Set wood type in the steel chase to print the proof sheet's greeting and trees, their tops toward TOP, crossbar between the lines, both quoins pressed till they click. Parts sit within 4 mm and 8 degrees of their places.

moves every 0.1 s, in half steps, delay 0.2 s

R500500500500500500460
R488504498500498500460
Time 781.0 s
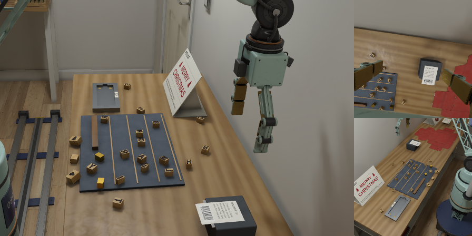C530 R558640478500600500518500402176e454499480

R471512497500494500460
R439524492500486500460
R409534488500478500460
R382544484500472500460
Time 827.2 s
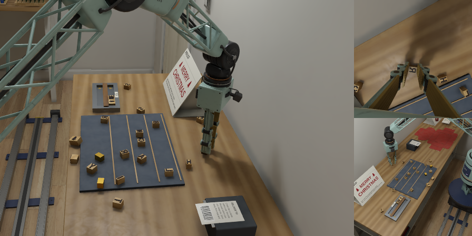C530 R542694541500600499458499409028e470546472

hold
R500490500
R499476502501500498490
R492456506501496498500
R480448518500488500500
R456458541499470502500
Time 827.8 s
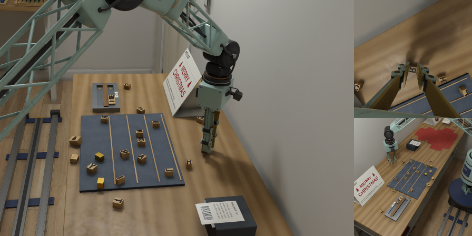C530 R542692541500600500458500409024e469545471

R432474568499454502500
R411492587497442500500
R402498595499436502500
R398502597500434500500
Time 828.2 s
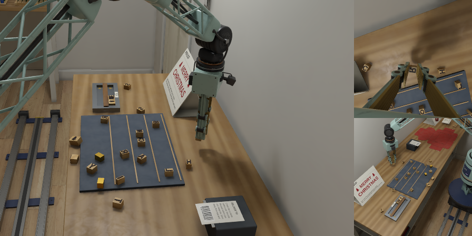C530 R534683548500600500477500403024e463540473

R398500597502434501500
R398500597503434503500
R399500599502434504500
R399500599502434504500
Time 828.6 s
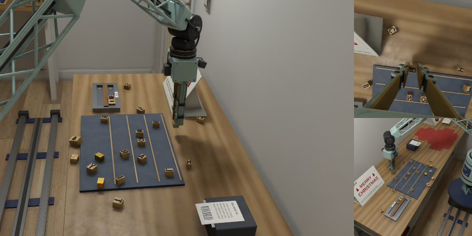C530 R515683566501600499518499402024e451542485

R399502599502434501500
R398502597503432503500
R398500597503432503500
R401502597503434503500
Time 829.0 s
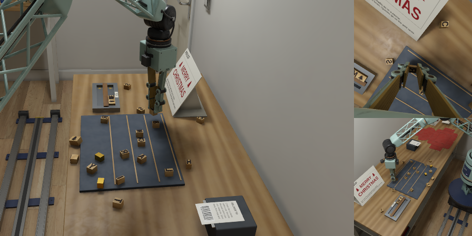C530 R491683588500600498567498425024e440547497

R399500599503434503500
R399502599503434500500
R401502597503436500500
R408506588503440503500
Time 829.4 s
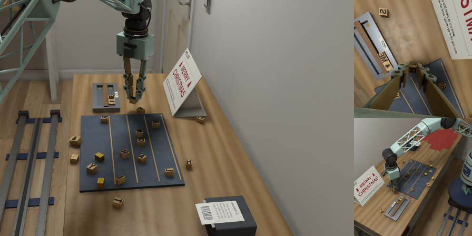C530 R470683608500600498594499466024e428555508

R423508576503448503500
R448512551503466503500
R473512527504482501500
R492506509
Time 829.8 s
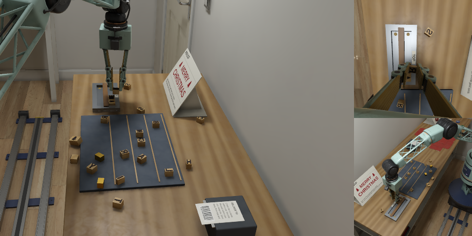C530 R450683626501600498600500509024e418566519

hold
hold
hold
R500510500
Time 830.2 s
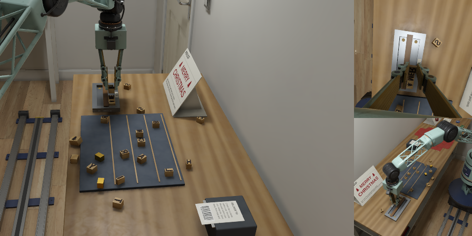C530 R447685630500600500599500517024e416568521

R500520500
R500522500
R500514497
R498506496
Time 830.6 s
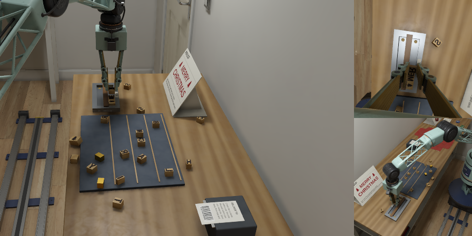C530 R447687630500600500599500517024e416568521

R497504495
R497502495
R498504493
R501508496
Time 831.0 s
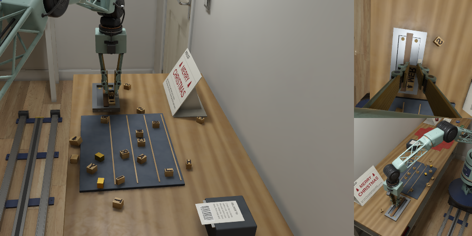C530 R447689629500600500599500517024e416568521

R501512496
R503510500499500502500
R503508500
hold
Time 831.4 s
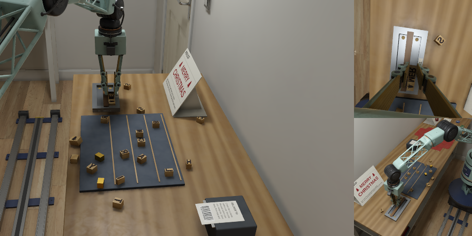C530 R446690628500600500599500517024e416567521

hold
hold
R498500499500500500515
R500498500500500500508
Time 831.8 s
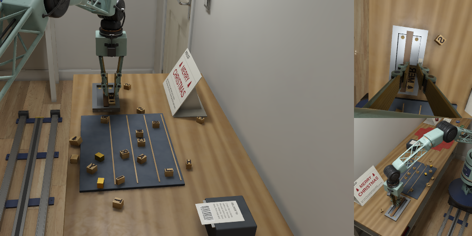C530 R447691629500600500599500517024e416569521

R500496500
R500494500
R500492500
R501490498
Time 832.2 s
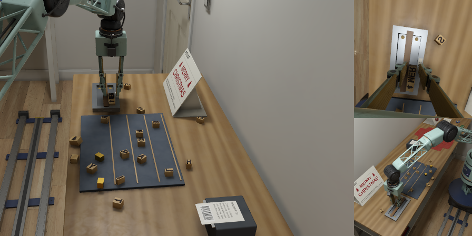C530 R447691628500600500599500517040e416568521

R503484490
R506480474500498500513
R512482440500494500500
R520490408500490500500
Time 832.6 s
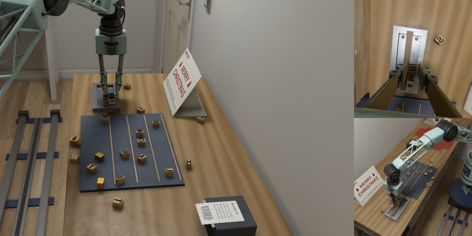C530 R447689628500600500599500517033e416567520

R526494382500488500500
R529494372499488502500
R530496365497488500500
R530498365494488501500
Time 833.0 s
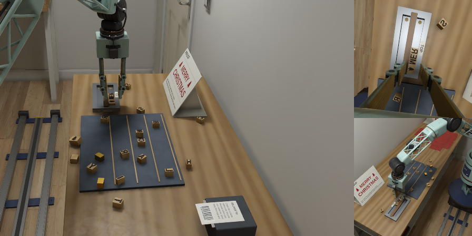C530 R451687611500600501597499523046e418550509

R529498363494488501500
R532498366494488501500
R531496363494486501500
R532498366494486501500
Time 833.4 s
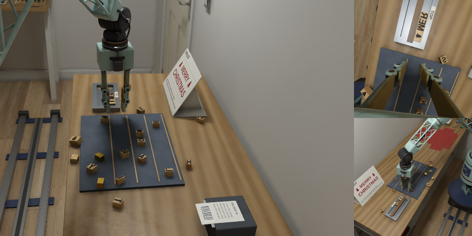C530 R457687583500600502595499531046e421533492

R532500366494488501500
R532498366494488501500
R531498370494488501500
R528500381494488501500
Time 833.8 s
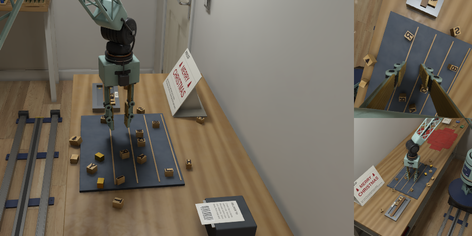C530 R464686555500600502591499540046e425521476

R522500410494490501500
R515500440
R507500472
hold
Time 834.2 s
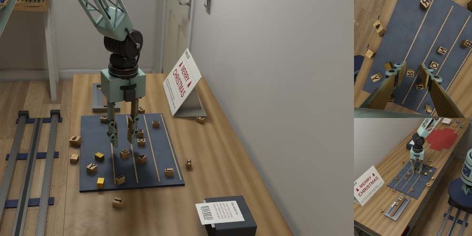C530 R470686530500600502588499548046e428513463

R502500501496500499500
hold
R502502501498500499491
R499514502
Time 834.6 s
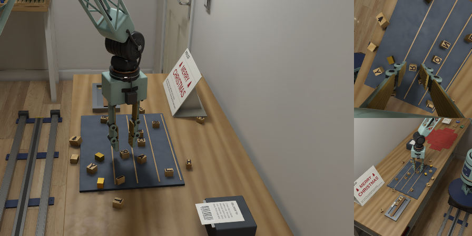C530 R470686527500600501587500548046e428512462

R499524502
R502526501
R502518501500498500500
R500510500
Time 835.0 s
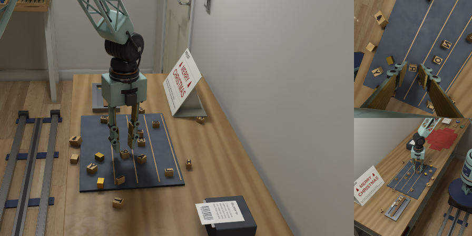C530 R470689527500600500587500548037e429513463

R498506499500500500481
R498504499
R500504500
hold
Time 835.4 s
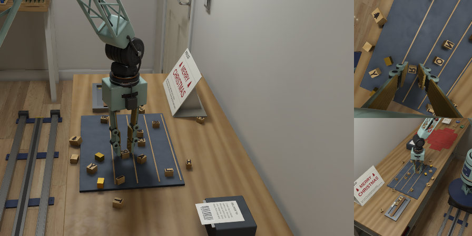C530 R471691527500600500587500549028e430515465

hold
R500494500
R500482503500500500490
R498466509
R495458525500502500500
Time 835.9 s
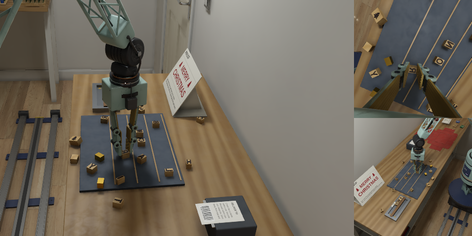C530 R471691527500600500587500549024e430515465

R487464557500506500500
R481480590499508502500
R475496616497510500500
R472500629500512500500
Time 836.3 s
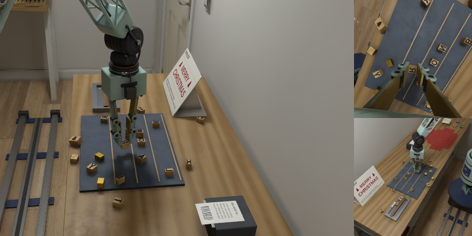C530 R469683532500600500588500547024e427513464

R471502634503512500500
R473502635506510499500
R471502637506510499500
R470502635506512499500
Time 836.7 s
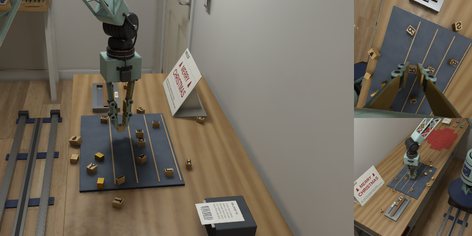C530 R464682558500600497592501540024e424522479

R470504635506512499500
R473504635506512499500
R471504637506512499500
R471504637506512499500
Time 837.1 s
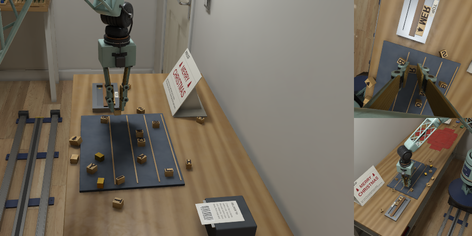C530 R457682585500600497595501532024e421535495

R471504637506512499500
R472504632506512499500
R474508621506510499500
R478512603506508499500
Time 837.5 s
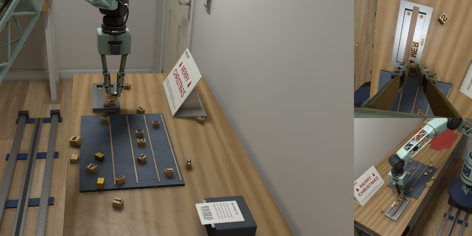C530 R451682613500600497597501523024e418553511

R486514571506506499500
R493514541
hold
R502504504
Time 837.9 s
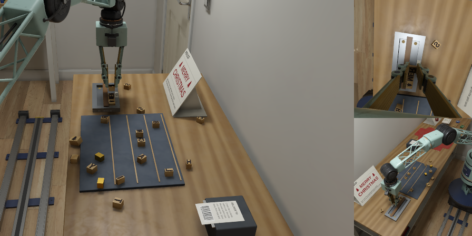C530 R446684633500600497598500517024e416574524

hold
hold
hold
hold
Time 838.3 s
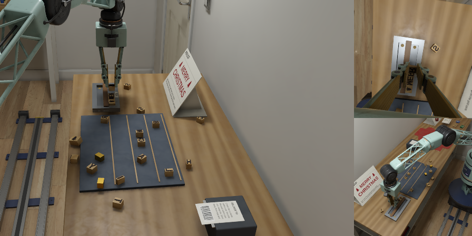C530 R446685635500600499599500517024e416575524

R499510502
R499520502
R500522500
R500512497
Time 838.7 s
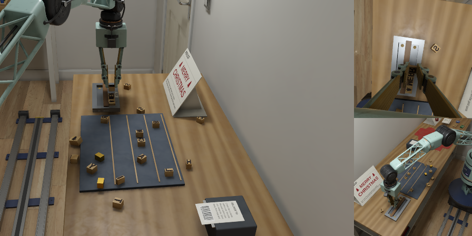C530 R446686635500600499599500517024e416575525

R498504496
R494502495
R495502493
R498504493
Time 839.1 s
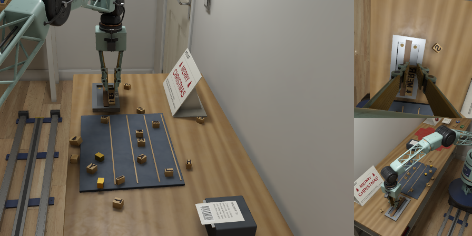C530 R446689635500600499599500517024e416576525

R501510496
R503514497
R501514498
R501508498
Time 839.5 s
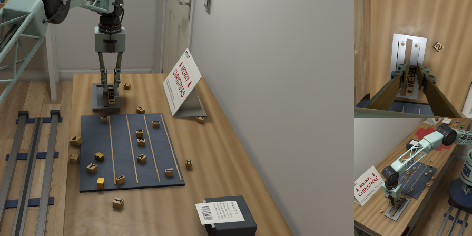C530 R446690634500600500599500517024e415574524

hold
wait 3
R500500500500500500514
R500498500500500500507
R500496500
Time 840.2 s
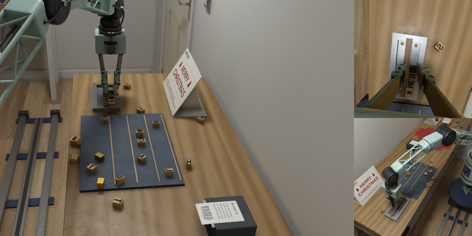C530 R446691634500600499599500517024e416575524

R500494500
R500492500
R501490498
R501484486500498500500
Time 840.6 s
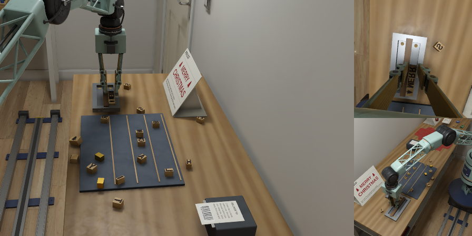C530 R446690634500600499599500517032e416574524

R499482466500494500514
R499482432500486500500
R500488402500480500500
R502492378500476500500
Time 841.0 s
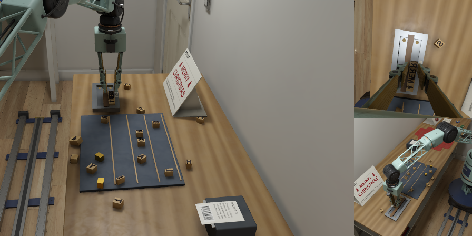C530 R446687629500600500598500520032e415569522

R499494365499474502500
R498496357497472500500
R499496352496472502500
R499496349494472501500
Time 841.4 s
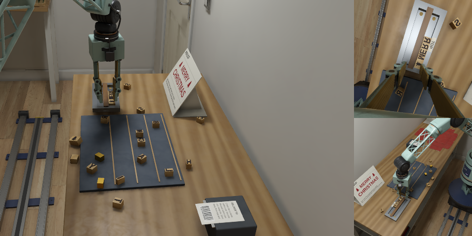C530 R446687603501600502593499537046e415546506

R500496351494472501500
R499498352493470502500
R502498352493470502500
R499500352493470502500
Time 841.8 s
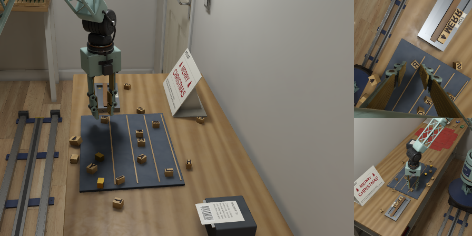C530 R446686572501600503583498556046e415526488

R499498352493472499500
R500500351493470499500
R502498352493470502500
R501500356493472502500
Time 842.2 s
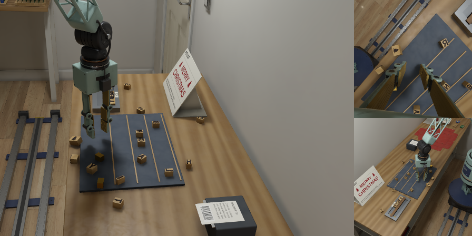C530 R446686541501600503569497572046e415513471

R500498364494474501500
R500500389493478499500
R501500423492484501500
R501500464
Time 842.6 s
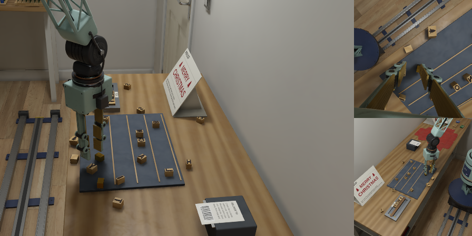C530 R447686512501600503553497585046e415504454

R502500488494498501500
hold
R502502501
hold
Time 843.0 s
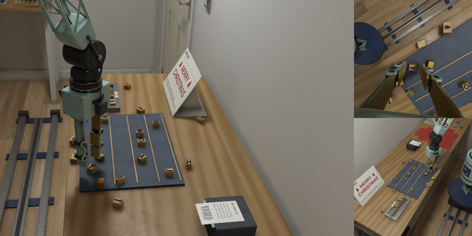C530 R447686504500600501549499587046e415501449

hold
R500512500500500500491
R500522500
R502526501
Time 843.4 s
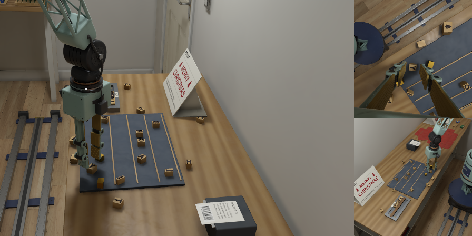C530 R447686504500600500549500587046e415502450

R500518500
R500512500
R500506500500500500481
R500504500
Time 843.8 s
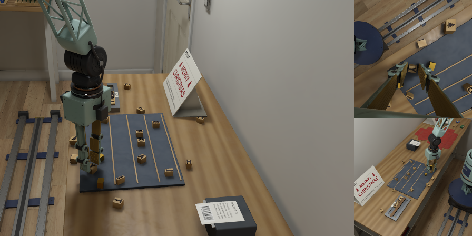C530 R447691504500600500549500587037e417504453

hold
hold
R500494500
R500482503
R500466513500502500490
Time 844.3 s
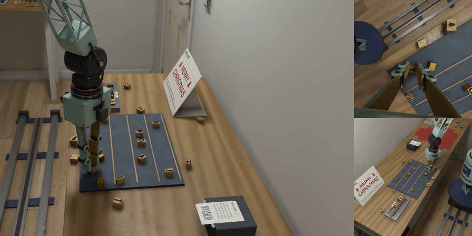C530 R447691504500600500549500587024e418504454

R499458530500506500500
R500464570497512500500
R501480604497520500500
R499496631499524502500
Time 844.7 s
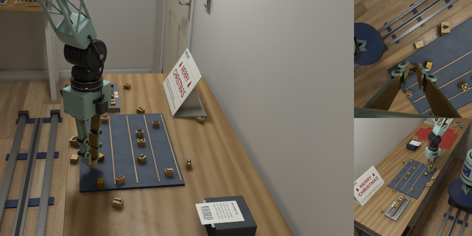C530 R447685507500600501550499586024e415502451

R499500644503526500500
R500502649506526499500
R500502649506526499500
R501502648506528499500
